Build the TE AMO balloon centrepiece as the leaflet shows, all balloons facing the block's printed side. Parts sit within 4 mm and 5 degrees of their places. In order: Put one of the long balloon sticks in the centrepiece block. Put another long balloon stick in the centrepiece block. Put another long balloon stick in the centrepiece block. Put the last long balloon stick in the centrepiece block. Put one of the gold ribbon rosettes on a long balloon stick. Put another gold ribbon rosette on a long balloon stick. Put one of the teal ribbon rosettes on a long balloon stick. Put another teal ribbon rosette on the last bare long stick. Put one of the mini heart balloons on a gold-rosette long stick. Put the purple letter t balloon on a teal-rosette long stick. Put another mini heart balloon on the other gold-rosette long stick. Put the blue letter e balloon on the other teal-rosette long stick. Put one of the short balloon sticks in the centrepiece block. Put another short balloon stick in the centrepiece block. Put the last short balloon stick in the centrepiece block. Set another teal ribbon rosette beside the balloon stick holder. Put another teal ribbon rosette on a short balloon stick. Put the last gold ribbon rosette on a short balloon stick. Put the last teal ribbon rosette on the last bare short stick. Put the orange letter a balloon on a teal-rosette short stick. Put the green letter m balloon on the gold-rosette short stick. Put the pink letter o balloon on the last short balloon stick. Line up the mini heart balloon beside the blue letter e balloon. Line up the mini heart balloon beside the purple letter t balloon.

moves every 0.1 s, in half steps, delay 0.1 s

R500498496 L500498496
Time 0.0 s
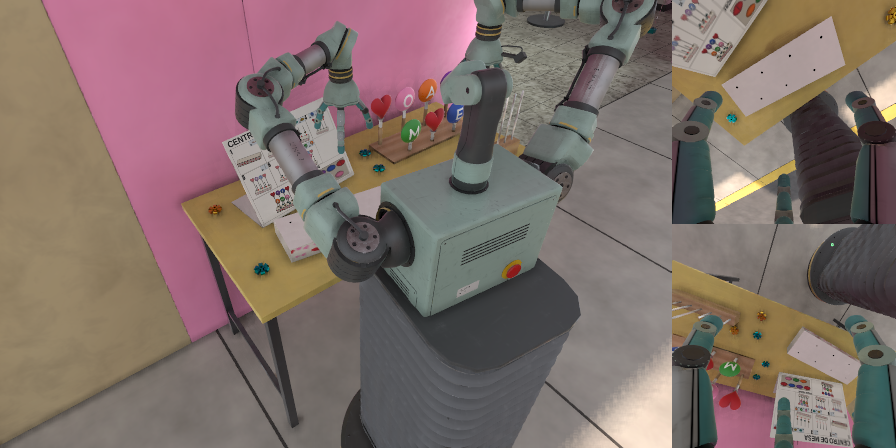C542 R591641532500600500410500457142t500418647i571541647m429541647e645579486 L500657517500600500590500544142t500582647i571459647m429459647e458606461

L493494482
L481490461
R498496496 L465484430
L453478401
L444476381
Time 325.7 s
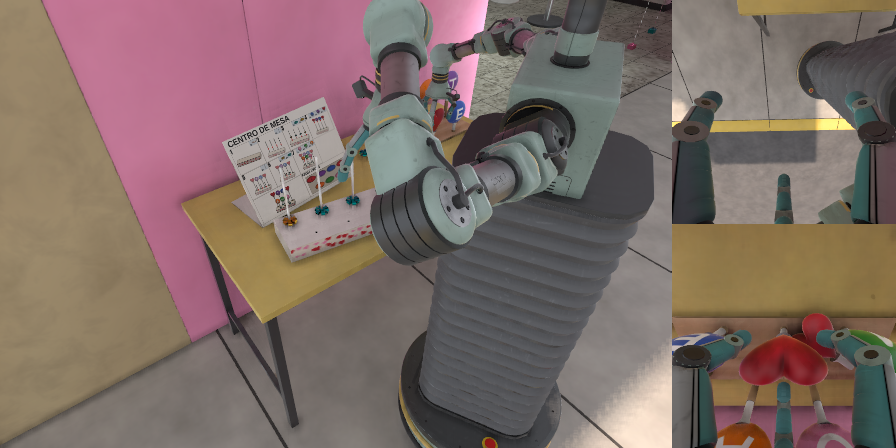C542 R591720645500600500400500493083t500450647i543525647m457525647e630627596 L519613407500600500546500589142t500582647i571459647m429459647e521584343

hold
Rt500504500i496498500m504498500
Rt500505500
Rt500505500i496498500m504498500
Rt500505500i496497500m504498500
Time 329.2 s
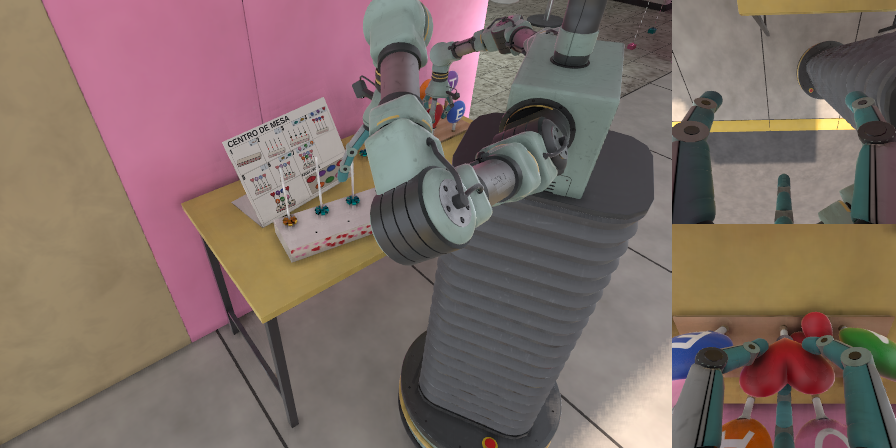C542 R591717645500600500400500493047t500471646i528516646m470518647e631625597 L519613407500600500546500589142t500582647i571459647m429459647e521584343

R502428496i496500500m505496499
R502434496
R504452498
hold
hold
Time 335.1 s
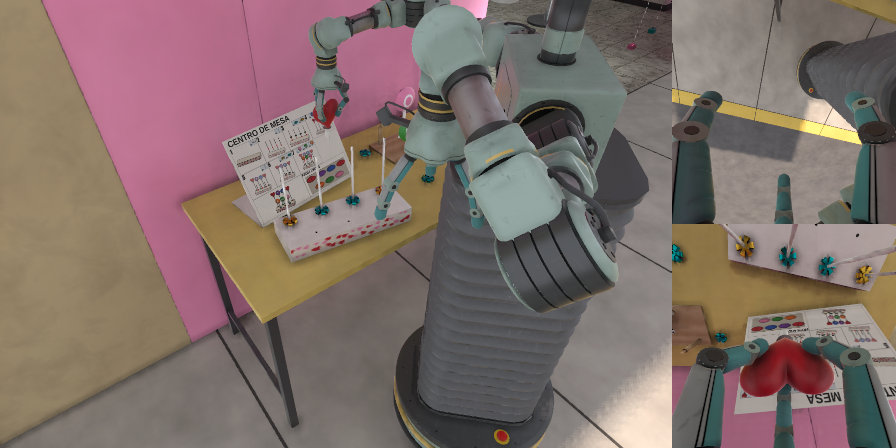C542 R488669567498600500400498492048t500471647i527516647m470517647e558601590 L532613387500600500519500598142t500582647i571459647m429459647e552584327

R425436391500512502500
R427436391500510502500
R431438390500510502500
R433438390498512502500
R435436390498514502500
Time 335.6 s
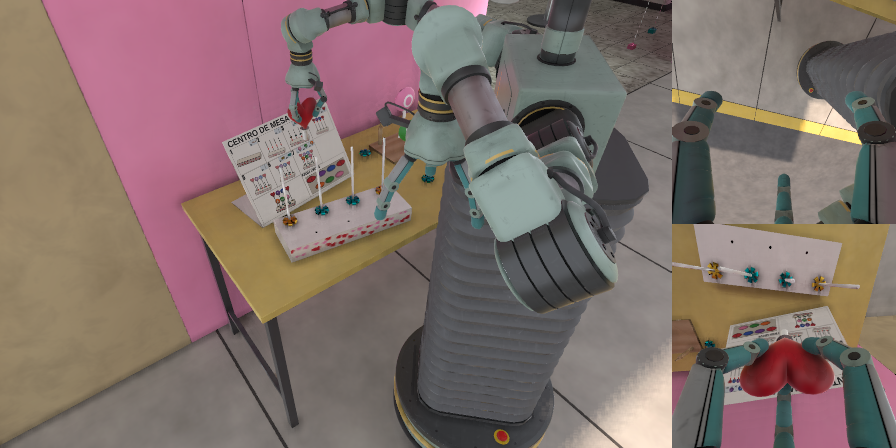C542 R472656545497600500400497500048t500471647i527516647m470517647e541593573 L532613387500600500519500598142t500582647i571459647m429459647e552584327

R439434390498514502500
R441442392500516504500
R445456397500518504500
R461488426500518502500e460498406
R477518459e474514444
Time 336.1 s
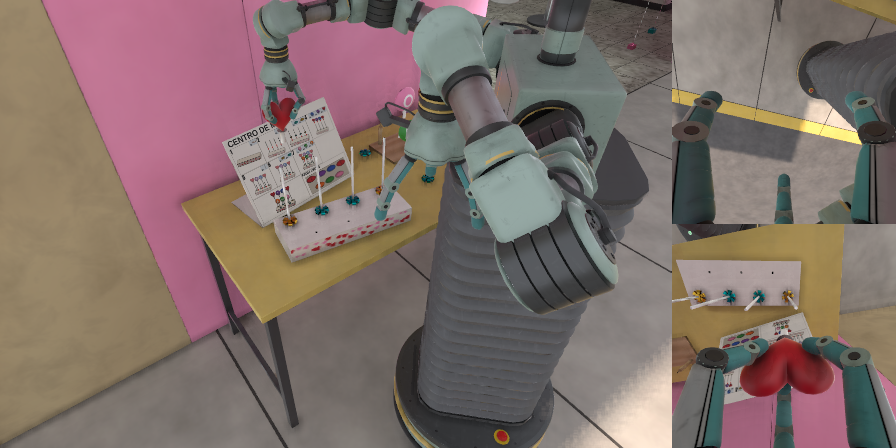C542 R459645523496600500401496511048t500471647i527516647m470517647e528587551 L532613387500600500519500598142t500582647i571459647m429459647e552584327

R493528486500508502500e484516475
hold
hold
hold
hold
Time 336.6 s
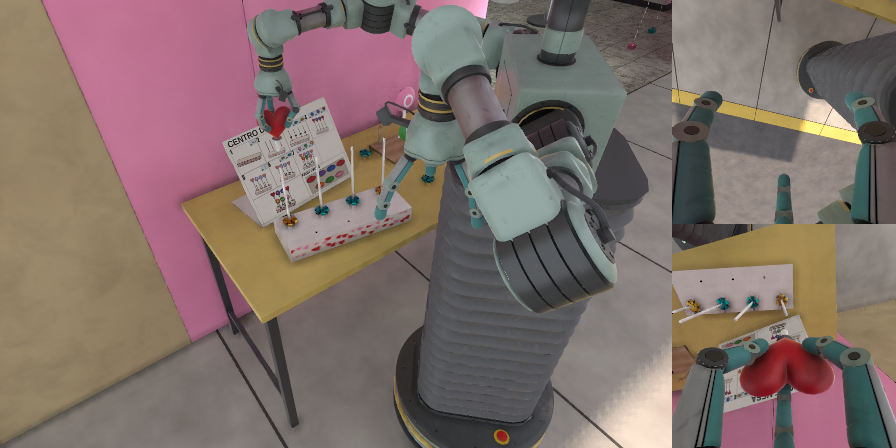C542 R456649520495600501401495516048t500471647i527516647m470517647e525588545 L532613387500600500519500598142t500582647i571459647m429459647e552584327

hold
hold
hold
R506498506
hold
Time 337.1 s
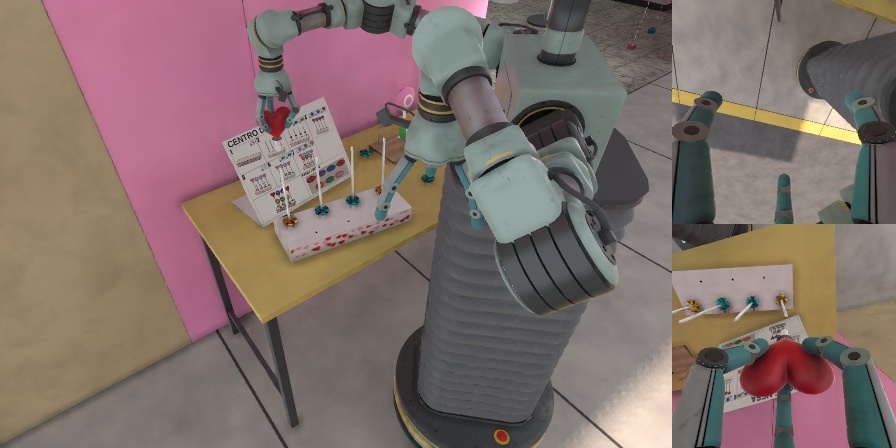C542 R456649520495600501401495516048t500471647i527516647m470517647e525588545 L532613387500600500519500598142t500582647i571459647m429459647e552584327

R506498506
hold
hold
hold
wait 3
R503514490500498498500
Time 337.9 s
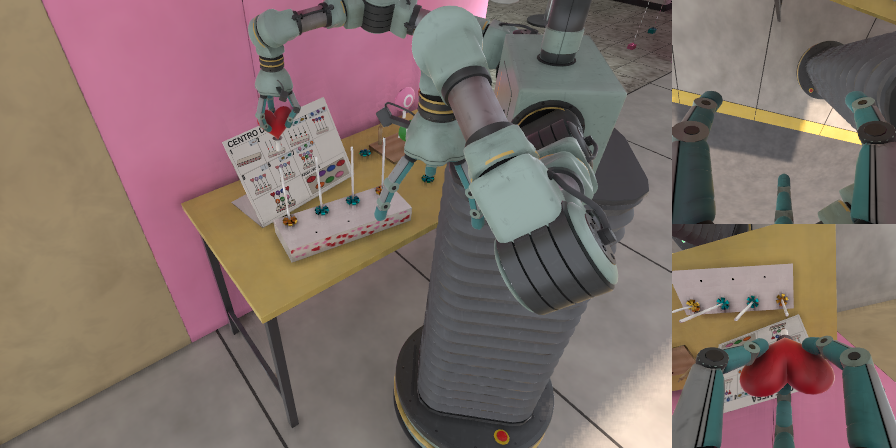C542 R457649520495600501401495516048t500471647i527516647m470517647e526588546 L532613387500600500519500598142t500582647i571459647m429459647e552584327

R503530480
R502542470500496498500
R502546470500498498500
R503540478500498498500
R503536488
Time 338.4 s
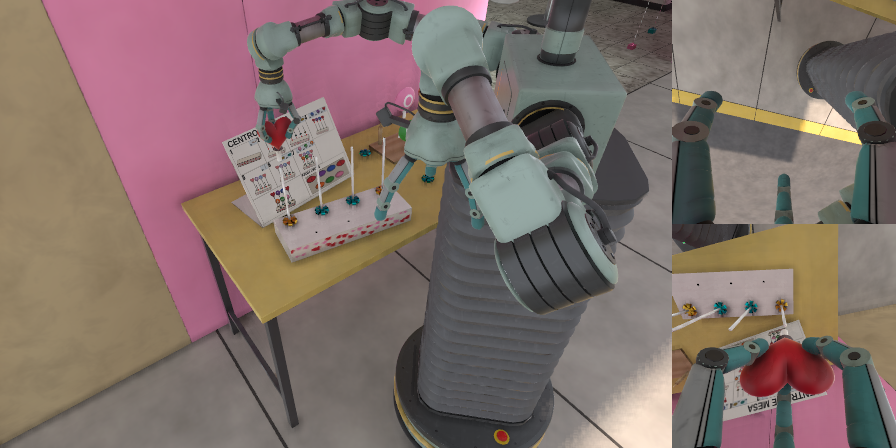C542 R456656516497600501401497514047t500471647i527516647m470517647e524591543 L532613387500600500519500598142t500582647i571459647m429459647e552584327

R504528496
R504524500
hold
hold
hold
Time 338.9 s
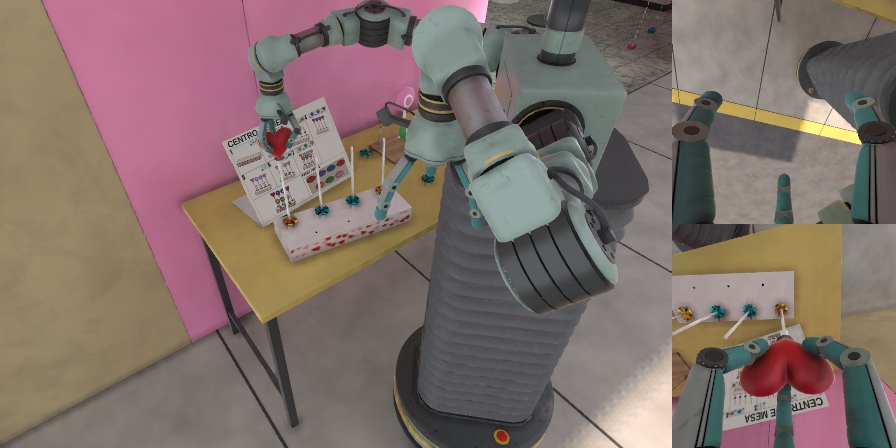C542 R456662514497600501401497514047t500471647i527516647m470517647e523595542 L532613387500600500519500598142t500582647i571459647m429459647e552584327

hold
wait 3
R504512502
R504524502
R510528501500500502500
R516520503
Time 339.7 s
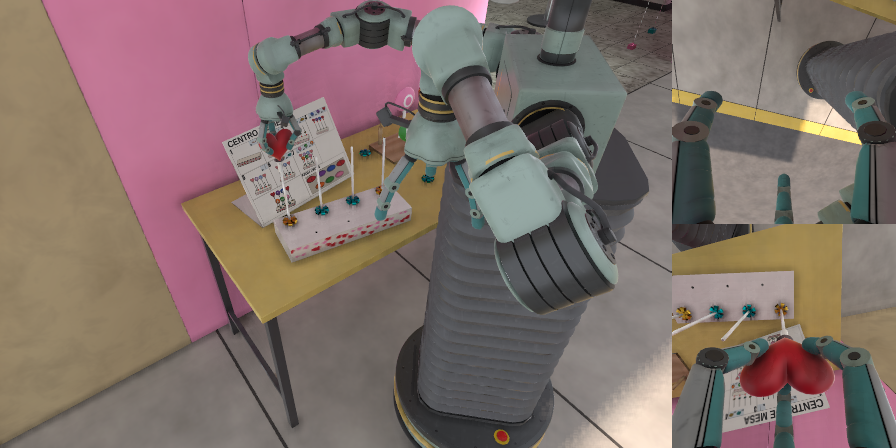C542 R456663514497600501401497514047t500471647i527516647m470517647e523597542 L532613387500600500519500598142t500582647i571459647m429459647e552584327

R524512502502500504500
R528504502
R524502502
R516500501500500502500
Rm506497498
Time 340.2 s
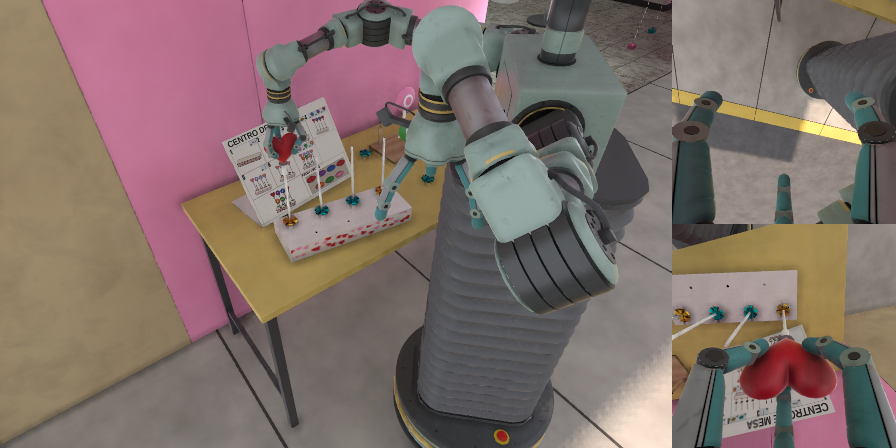C542 R460666514495600502401495514047t500472647i527516646m471517647e525596547 L532613387500600500519500598142t500582647i571459647m429459647e552584327

hold
R502498502
hold
hold
R504498502
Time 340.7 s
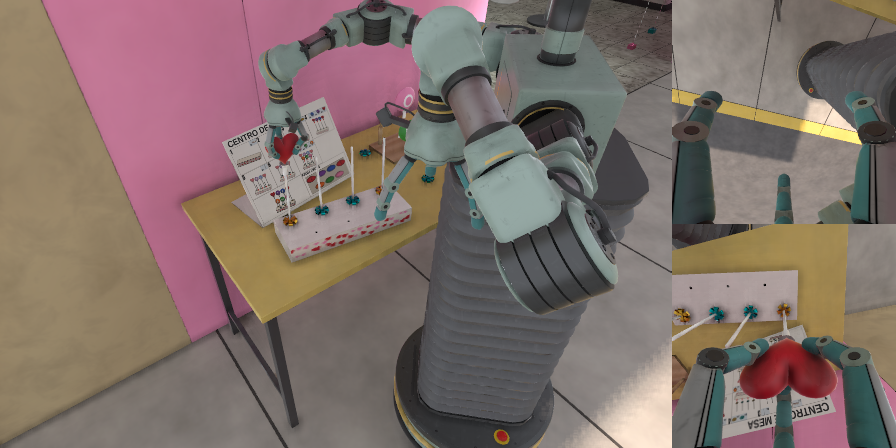C542 R460666514495600502401494514046t500472647i527516646m471517646e525596547 L532613387500600500519500598142t500582647i571459647m429459647e552584327

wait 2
R502498502500498498500i498500499m504498499
R500498504500498496500t500501499
R496498504i499500500m503499500
R496498506500498496500
R496498504500498496500
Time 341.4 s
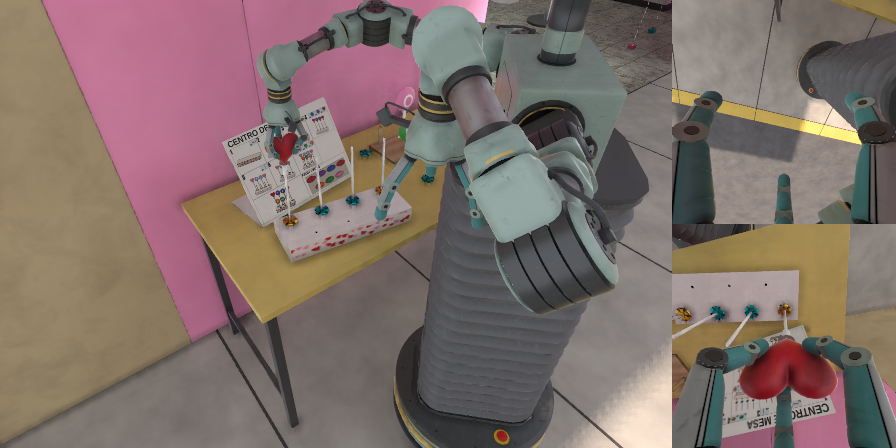C542 R460666515496600502401496513047t500472646i528516646m471517647e524597546 L532613387500600500519500598142t500582647i571459647m429459647e552584327

R496498504500498494500m503498499
R494498504500498494500t500500501m502498499
R494498504500498494500
R494498504500498496500
R496498504500498496500m502499500
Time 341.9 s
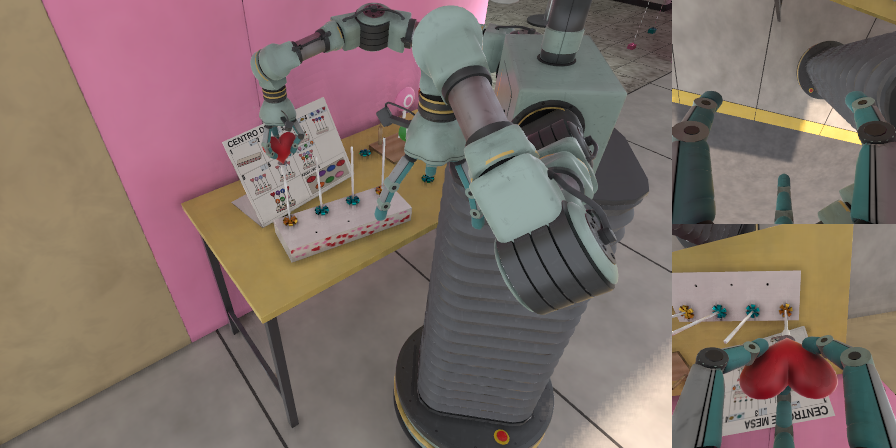C542 R458666515500600502401500511047t500471647i528516647m471517646e523598543 L532613387500600500519500598142t500582647i571459647m429459647e552584327

Rt500501499
Ri499500500
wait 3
Rm502500500
Ri499500500m501500500
Rt500499500i501500500m499500500
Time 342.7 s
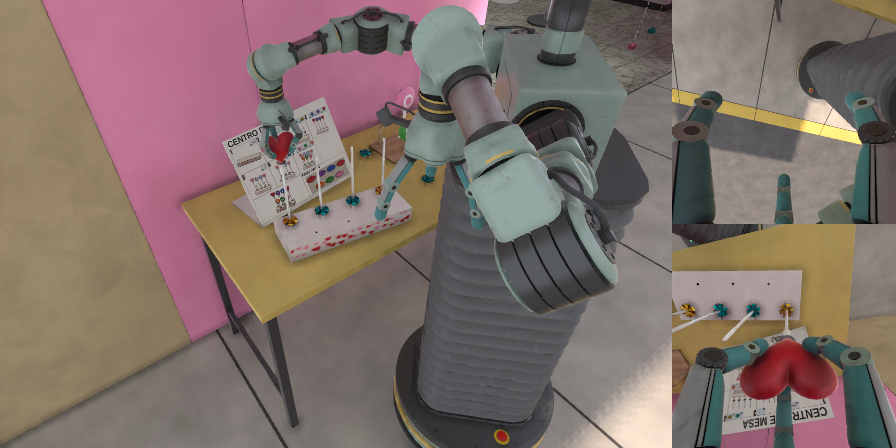C542 R457667516502600502401502511047t500471646i528516647m470517647e522599541 L532613387500600500519500598142t500582647i571459647m429459647e552584327

Ri501501500m499500500
Ri501500500
Rt500498500i502501500m499501500
Rt500497500i500501500
Rt500496500m501499500
Ri499500500
hold
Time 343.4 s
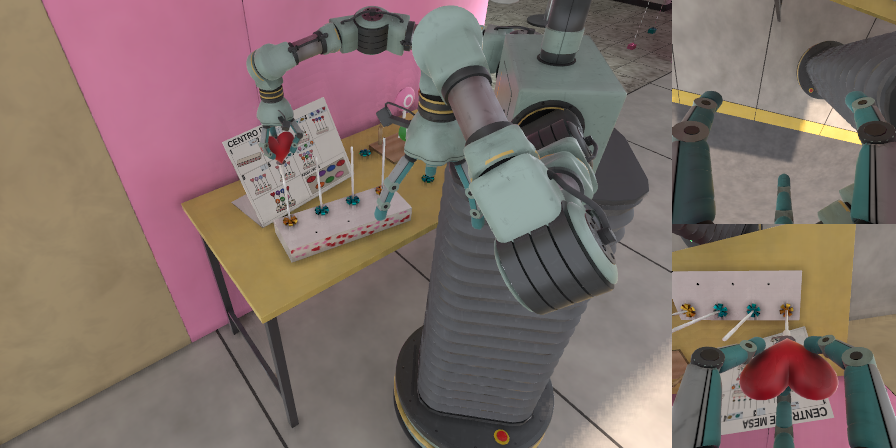C542 R457667516502600502401502511052t500467647i529517647m469518647e522599541 L532613387500600500519500598142t500582647i571459647m429459647e552584327

hold
hold
Rt500492500i507504500m493504500
Rt500489500i509505500m491506500
Rt500491500
hold
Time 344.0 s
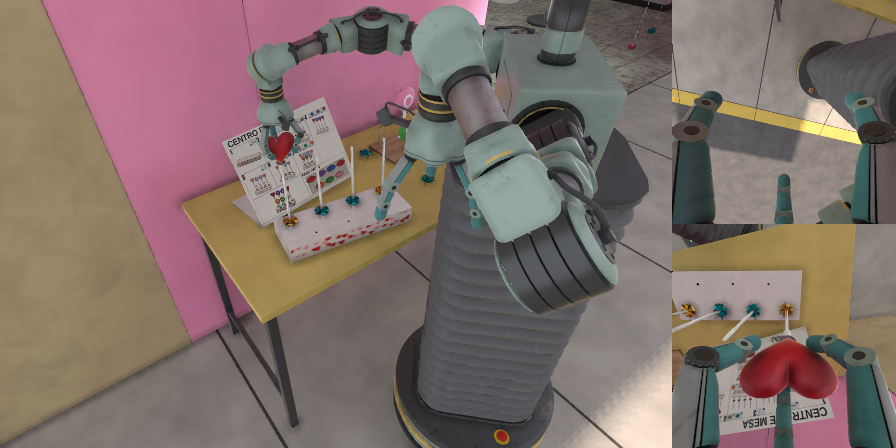C542 R457667516502600502401502511063t500460647i534520647m466519647e522599541 L532613387500600500519500598142t500582647i571459647m429459647e552584327

hold
hold
R504486504
R502468504
R502446504
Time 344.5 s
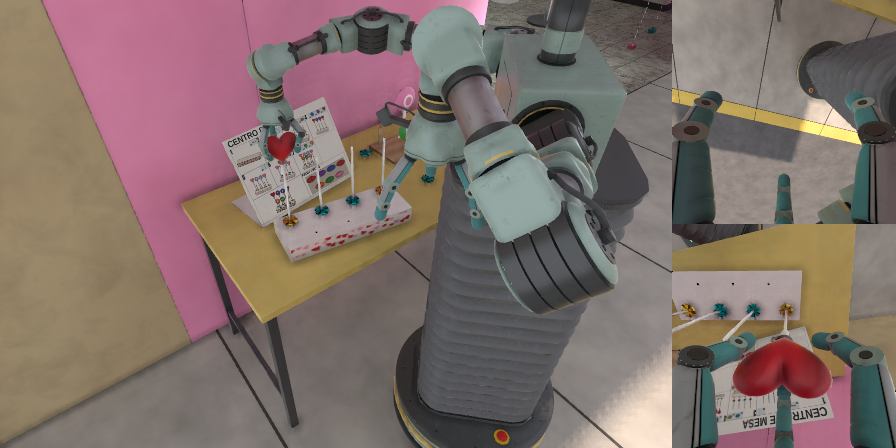C542 R457666516502600502401502511072t500456647i538522647m461522647e522598541 L532613387500600500519500598142t500582647i571459647m429459647e552584327

R502428502
R504422500
R504424500
R506438502
hold
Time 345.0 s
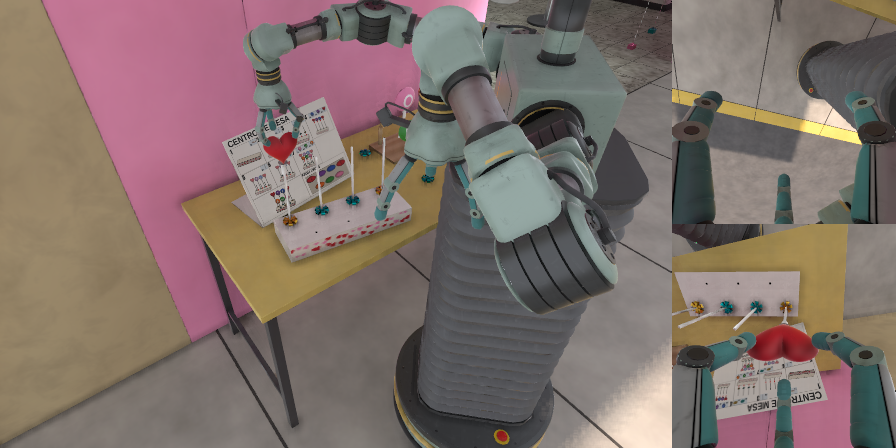C542 R457652516502600502401501511072t500456647i538522647m461522647e523591540 L532613387500600500519500598142t500582647i571459647m429459647e552584327

R504482504
hold
hold
hold
hold
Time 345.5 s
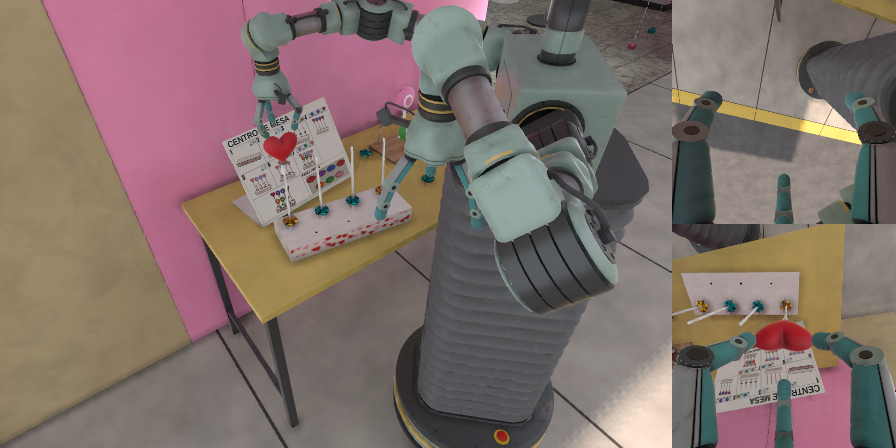C542 R457649516502600502401502511072t500456647i538522647m461522647e523590539 L532613387500600500519500598142t500582647i571459647m429459647e552584327

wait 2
R514484525500498500500e507488512
R525474550
R544470583500498500500
R559482604498496500500
R570502616
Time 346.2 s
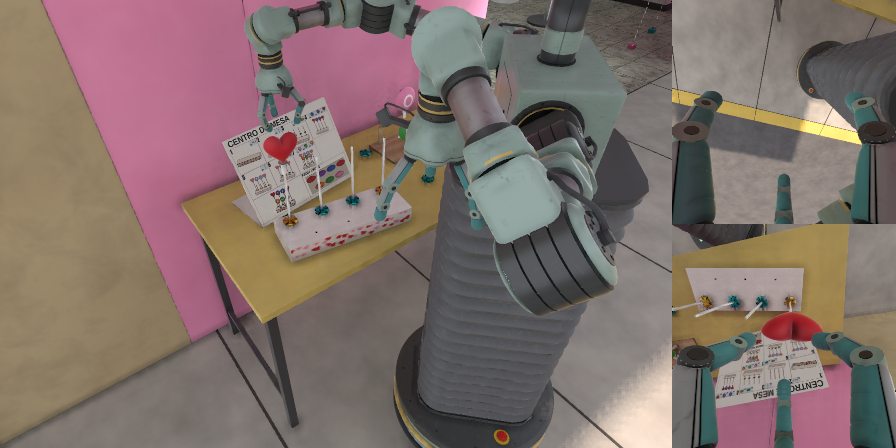C542 R460646522502600502400502510072t500456647i538522647m461522647e526587545 L532613387500600500519500598142t500582647i571459647m429459647e552584327

R576524615498496500500
R579540611500496500500
R581550607500496500500
R583556605500496500500
R583556601500496500500
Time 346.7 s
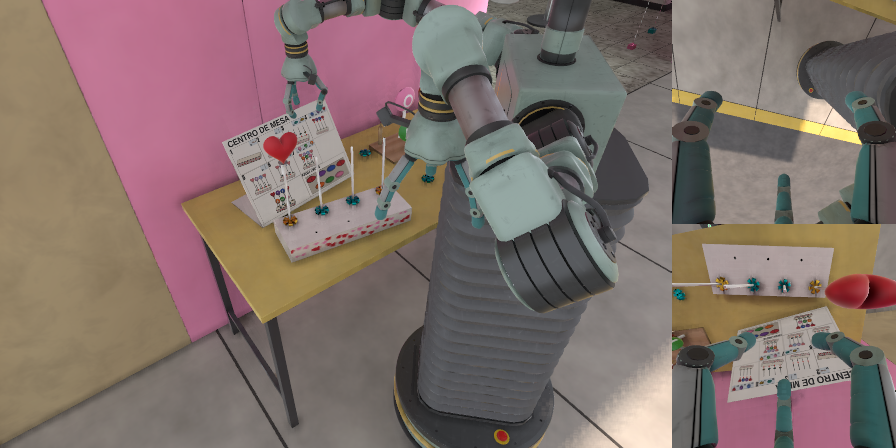C542 R474651545501600501400501507072t500456647i538522647m461522647e540588570 L532613387500600500519500598142t500582647i571459647m429459647e552584327

R574550589500496500500
R561538572
R539522546
R520510523500498498500
hold
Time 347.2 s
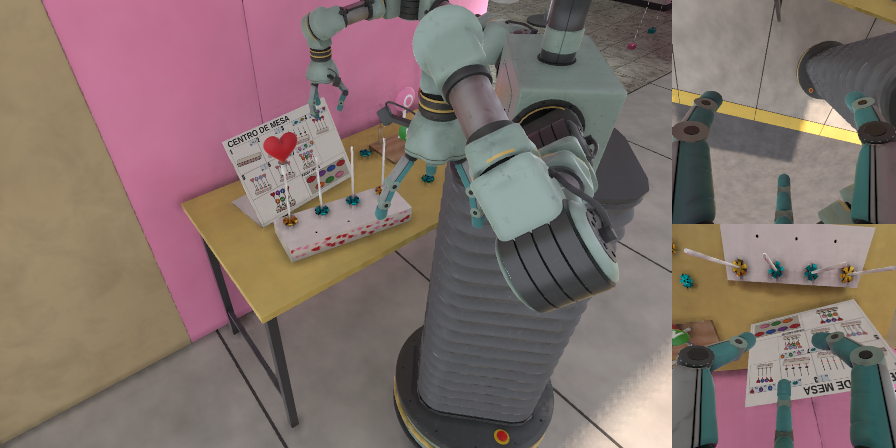C542 R488661562501600501400501504072t500456647i538522647m461522647e554594585 L532613387500600500519500598142t500582647i571459647m429459647e552584327

hold
R502498500500500500500
R504498500
hold
hold
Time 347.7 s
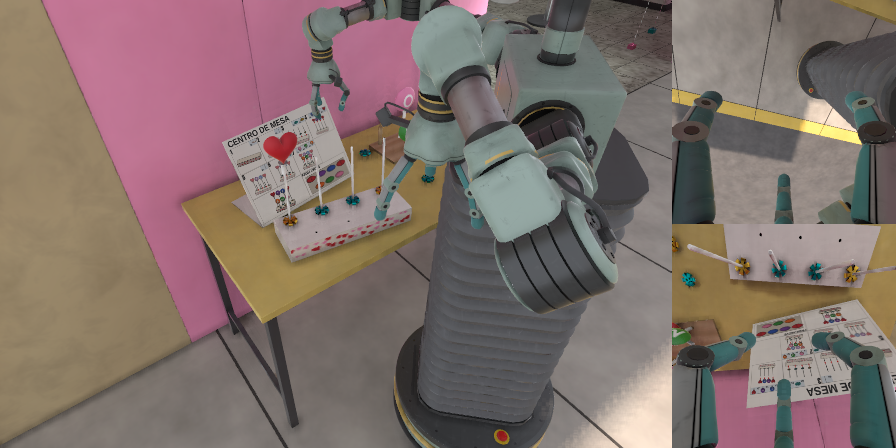C542 R489661562501600501400501504072t500456647i538522647m461522647e554595586 L532613387500600500519500598142t500582647i571459647m429459647e552584327

B498498500
B492492500
B483484499
B474475499
B467468498
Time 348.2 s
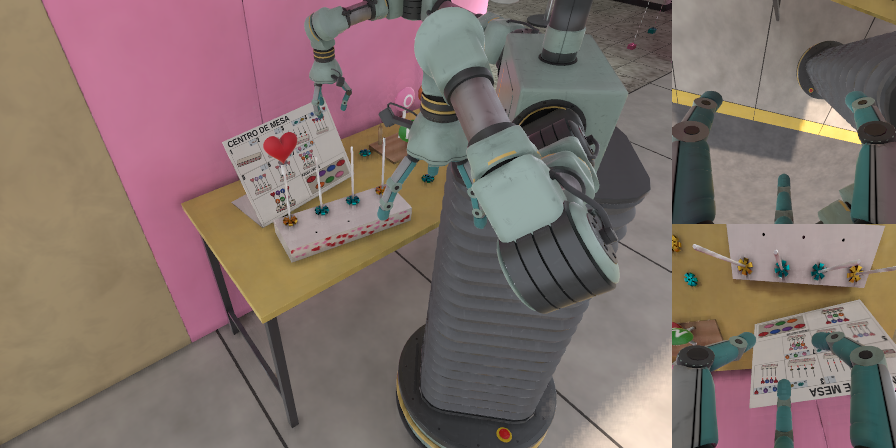C542 R491662564502600502400502504072t500456647i538522647m461522647e559595589 L534613388501600500519500598142t500582647i571459647m429459647e556584330

B461462498
B457458498
B454456498
B454455497
R498498496 B455456497
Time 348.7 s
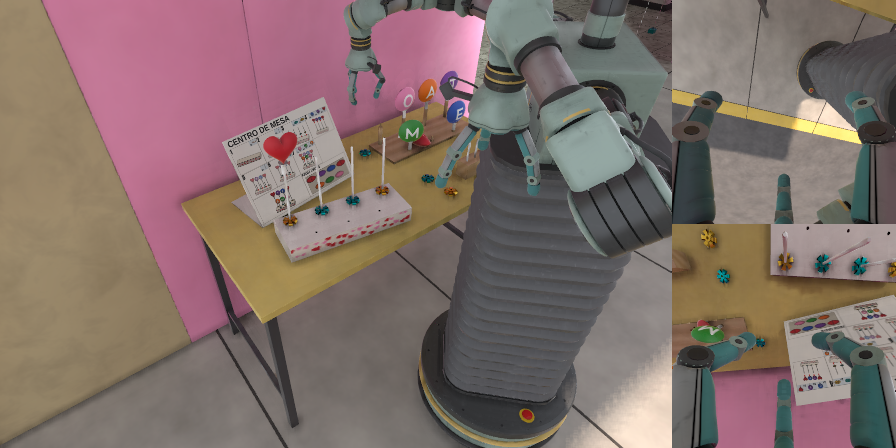C542 R519661582501600501400501505072t500456647i538522647m461522647e585595605 L561612407500600500520500598142t500582647i571459647m429459647e580584346

B458459498
B463464498
B469470498
B476478499
B485486500
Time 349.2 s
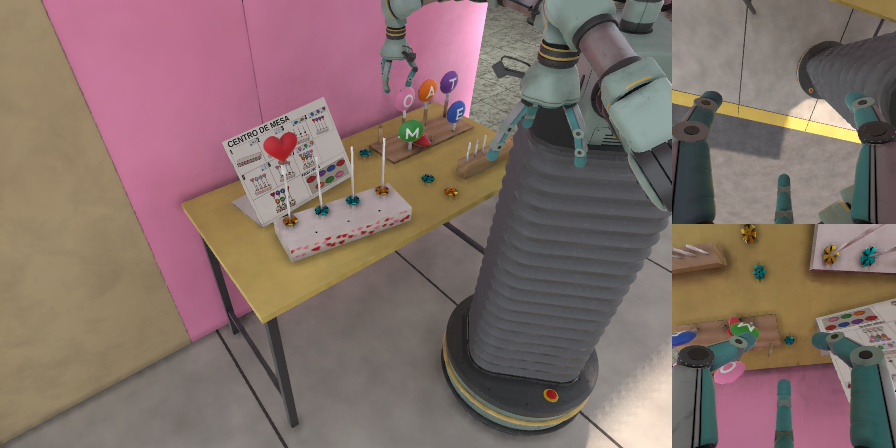C542 R545661600501600501400501506072t500456647i538522647m461522647e610595621 L586612424500600499521501598142t500582647i571459647m429459647e603584363

B494494500
hold
hold
hold
hold
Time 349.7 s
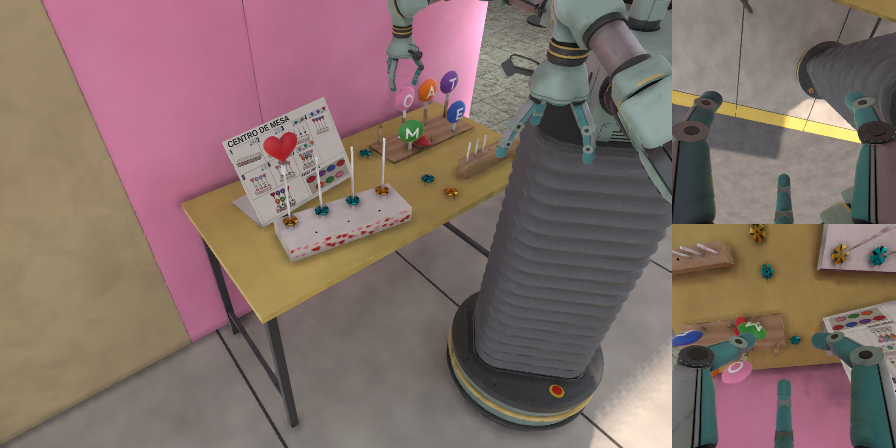C542 R548662601502600501400502506072t500456647i538522647m461522647e614595624 L589613425500600500521500598142t500582647i571459647m429459647e608584365

hold
hold
hold
hold
hold
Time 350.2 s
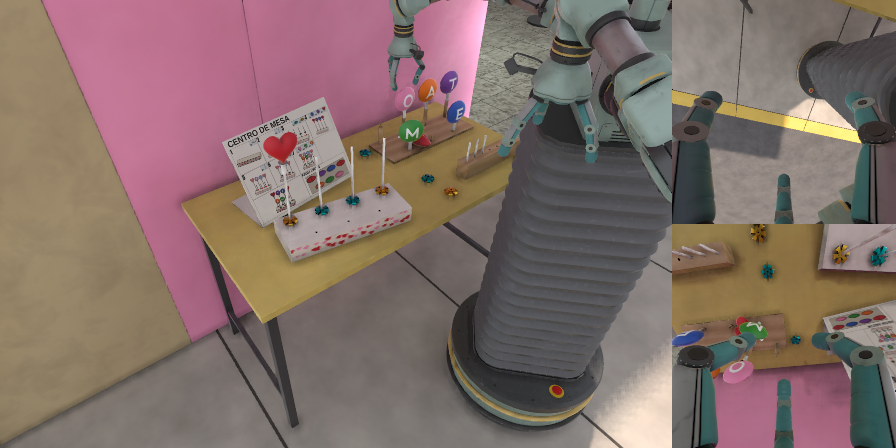C542 R550661602501600501400501506072t500456647i538522647m461522647e615595624 L590612426500600500521500598142t500582647i571459647m429459647e608584365

hold
hold
hold
hold
R517504521
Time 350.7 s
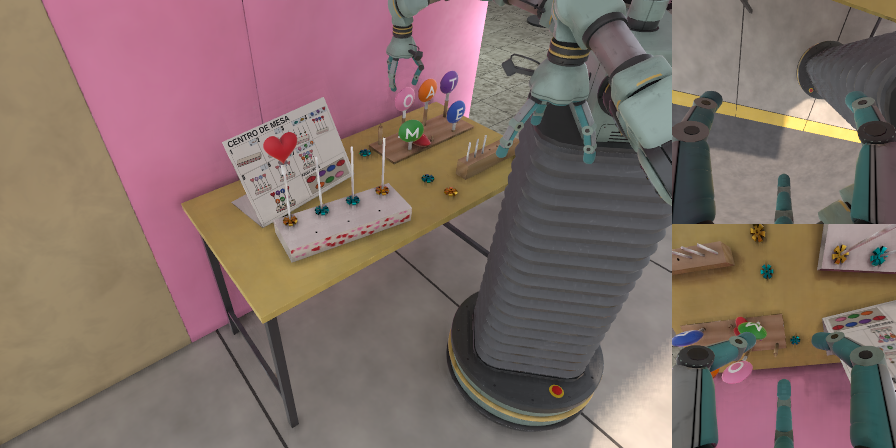C542 R549661602501600501400501506072t500456647i538522647m461522647e615595624 L590613426500600500521500598142t500582647i571459647m429459647e608584365

R533512544500498500500
R553518573
R568522592500496500500t500499500i501501500
R577524607500496500500
R580526613498496500500t500498500i502501500m499501500
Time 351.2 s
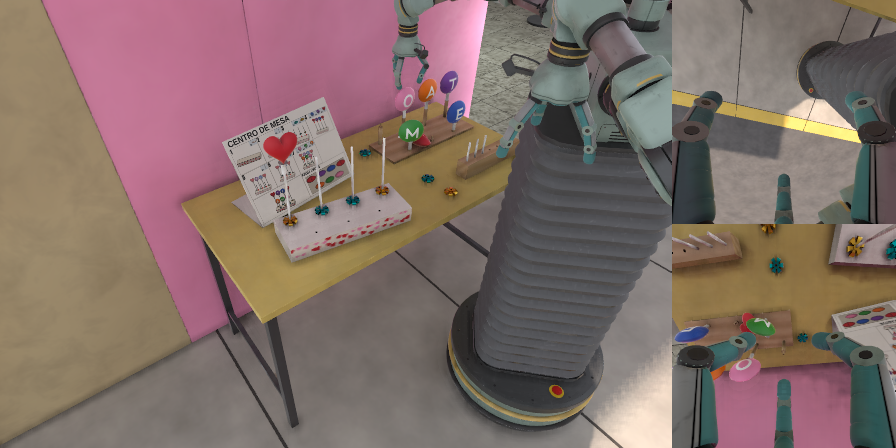C542 R556664611501600501400501505073t500456647i538522647m461522647e623597630 L589613426500600500521500598142t500582647i571459647m429459647e608584365

R580524615498494500500t500499500
R580522615t500498500i502501500m498501500
R580520615500496502500t500499500
R582520615502496502500t500498500
R580522613500496500500t500499500
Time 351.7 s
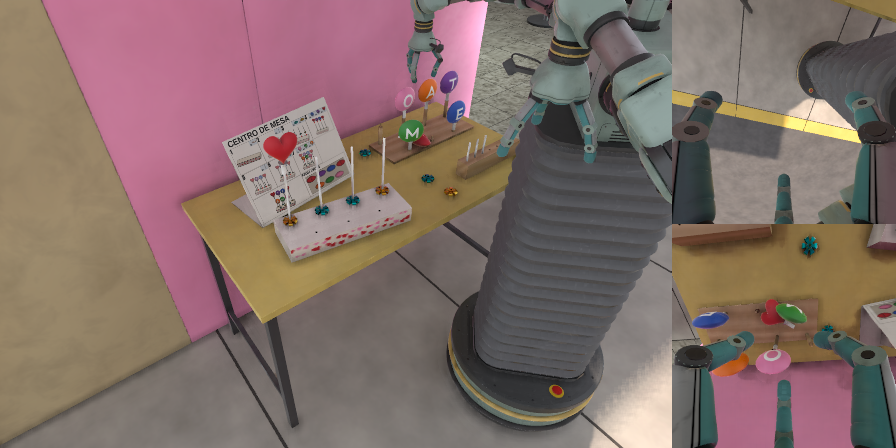C542 R572669634501600500400501501077t500454647i540523647m460523647e641603638 L590613426500600500521500598142t500582647i571459647m429459647e608584365

R579524611500496500500t500499500i502501500m499501500
R580528613500496500500t500499500
R578530613500496500500t500498500m498501500
R580530613500494500500
R581530611i501501500
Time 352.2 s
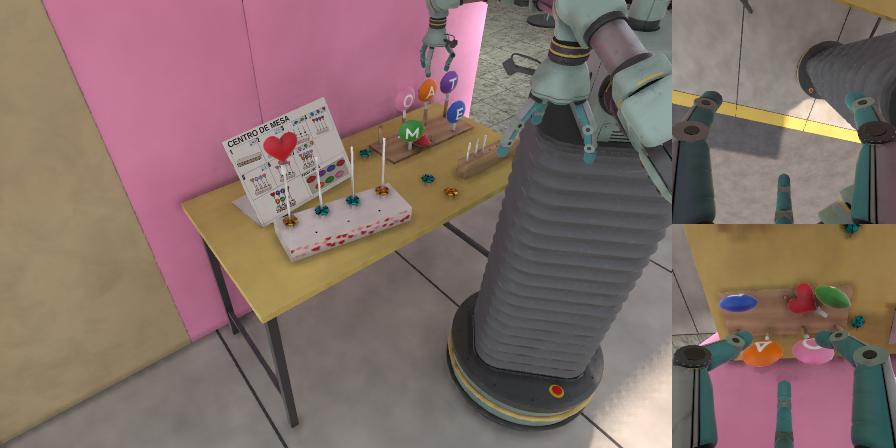C542 R589676660500600500400500498080t500452647i542524647m459524647e658608642 L590613426500600500521500598142t500582647i571459647m429459647e608584365

R581532611502496502500
R584534613502496502500
R581536611i501500500
R579534605502496500500
R568530588502496500500
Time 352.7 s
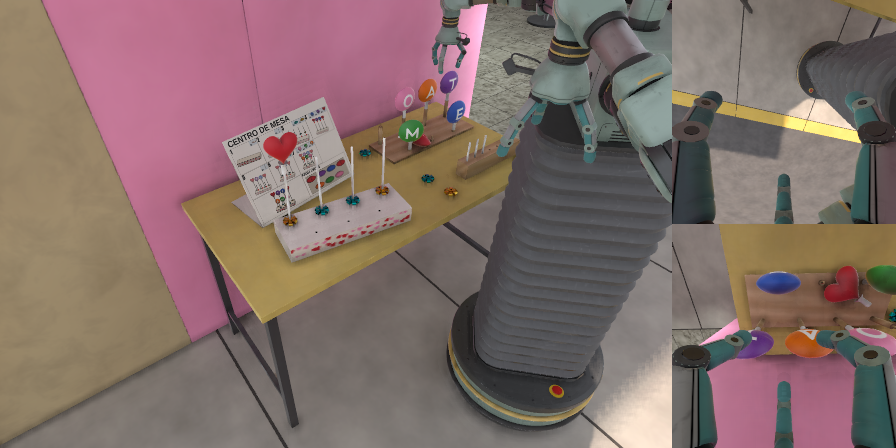C542 R604682680500600499400500495082t500451647i542525647m458524647e662611642 L590613426500600500521500598142t500582647i571459647m429459647e608584365

R557524568e480508499
R537512542
R519504521
hold
hold
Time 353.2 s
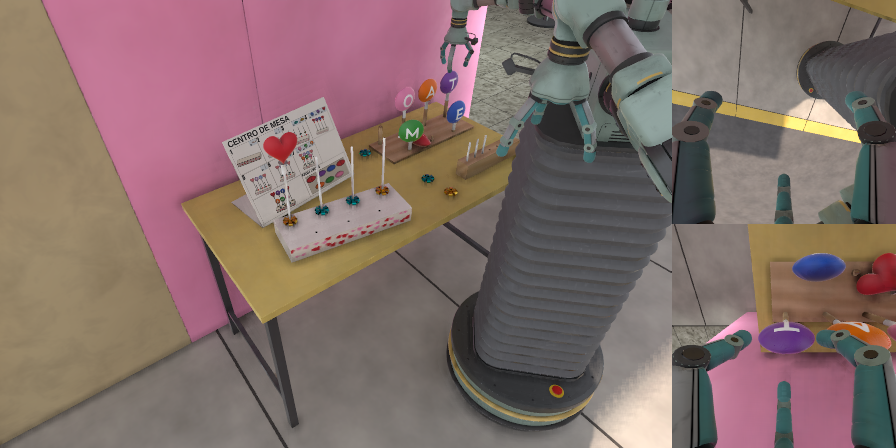C542 R614688694500600500400500493082t500451647i543525647m458524647e660613642 L590613426500600500521500598142t500582647i571459647m429459647e608584365

hold
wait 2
R502496496
R500496494
R499494492
hold
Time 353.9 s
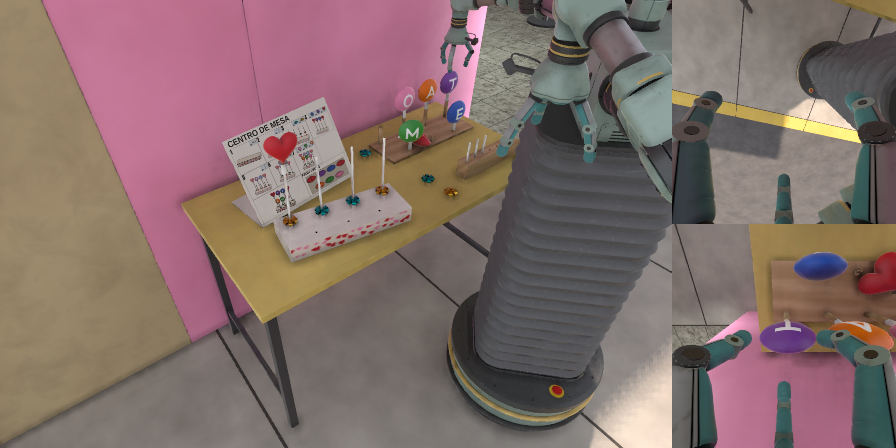C542 R614688694500600500400500493082t500451647i543525647m458524647e660613642 L590613426500600500521500598142t500582647i571459647m429459647e608584365

hold
hold
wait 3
R500514496498498500500
R498532494
R496548494
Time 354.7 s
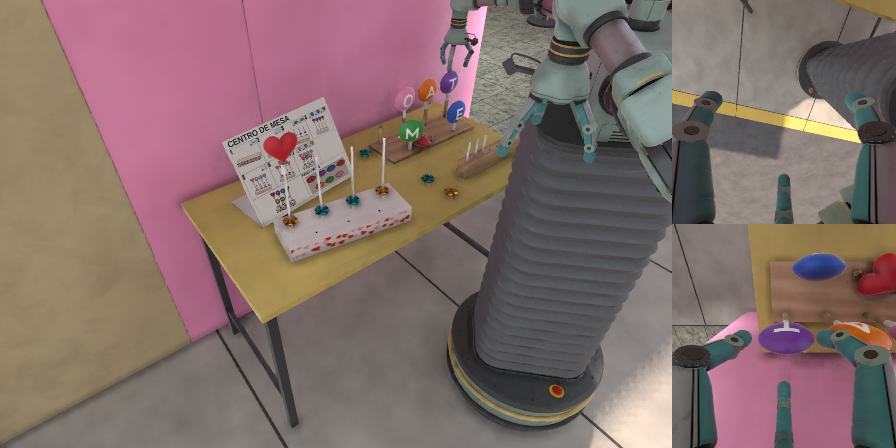C542 R614689693500600500400500493082t500451647i543525647m458524647e660613642 L590613426500600500521500598142t500582647i571459647m429459647e608584365

R498552494
R498552494
R500548494
R502546496
R502540496
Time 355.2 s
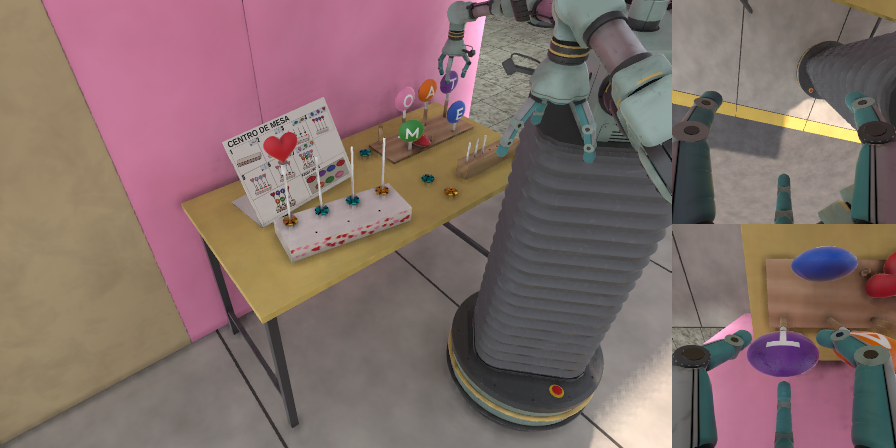C542 R613700693500600499400500492082t500451647i543525647m458524647e656618641 L590613426500600500521500598142t500582647i571459647m429459647e608584365

R502528496
hold
hold
Rt500504500i496498500m504498500
Rt500505500
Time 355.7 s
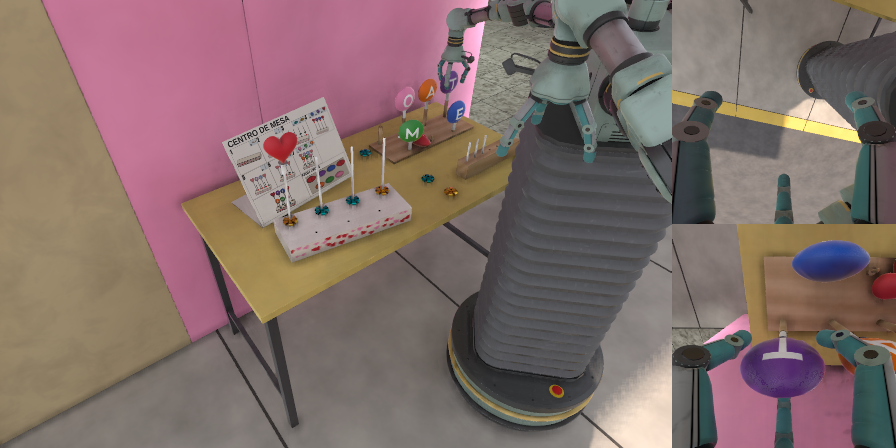C542 R613705693500600499400500492081t500451647i542524647m458524647e654621641 L590613426500600500521500598142t500582647i571459647m429459647e608584365

Rt500505500i496498500m504497500
Rt500505500i496497500m504497500
Rt500505500i496497500m504497500
Rt500505500i496497500m505497500
Rt500505500i495498500m505498500
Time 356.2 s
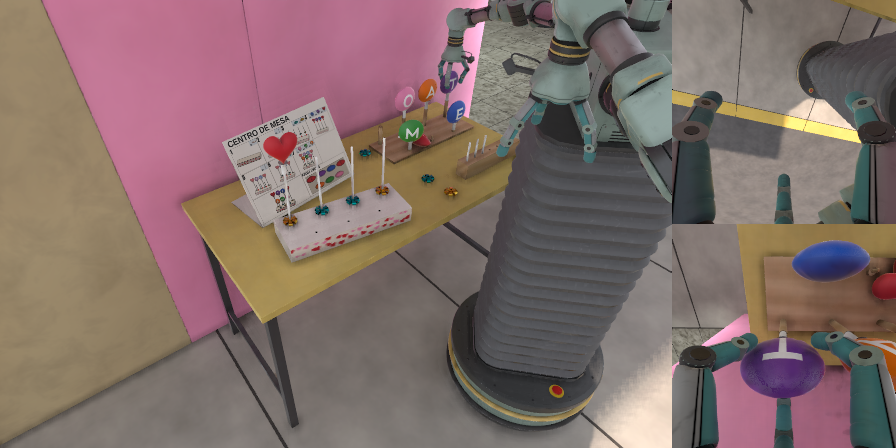C542 R613705693500600499400500492067t500459647i537521647m464521647e654621641 L590613426500600500521500598142t500582647i571459647m429459647e608584365

Rt500505500i495498500m505498500
Rt500505500i495498500m505497500
Rt500505500i496497500m505497500
Rt500505500i496497500m505497500
Rt500505500i496497500m505497500
